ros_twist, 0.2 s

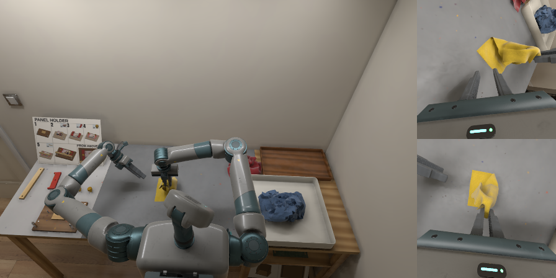R 499 155 157, 14 0 -99, 6 -100 0, 14. L 587 329 96, -8 -62 -78, -49 -66 58, 40. Base. Camera -355 -85 1349, 71 2 -70, 5 -100 2

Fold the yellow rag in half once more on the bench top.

right_twist: {linear: {x: 0.009, y: -0.042, z: 0.090}, angular: {x: 0.00, y: -0.06, z: -0.04}}
right_gripper: {position: 0.007}
left_twist: {linear: {x: -0.064, y: 0.041, z: 0.014}, angular: {x: -0.39, y: -0.38, z: -0.37}}
left_gripper: {position: 0.040}
cmd_vel: {linear: {x: 0.000, y: 0.000}, angular: {z: 0.00}}
